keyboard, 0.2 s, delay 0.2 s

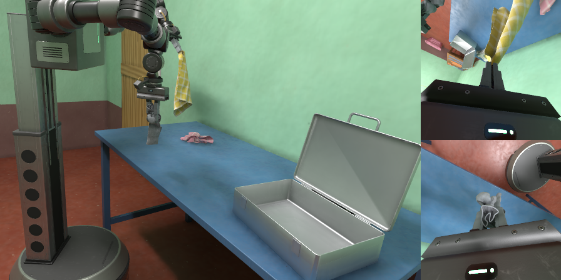R -199 288 1189, 0 100 1, -97 0 25, 16. L -149 44 1623, 51 73 -45, 49 18 85, 2. Base. Camera 541, 2 29 96, 100 -8 0

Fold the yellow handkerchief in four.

R> x3 L> a3 r2 s47 k3 e3 l1 z3
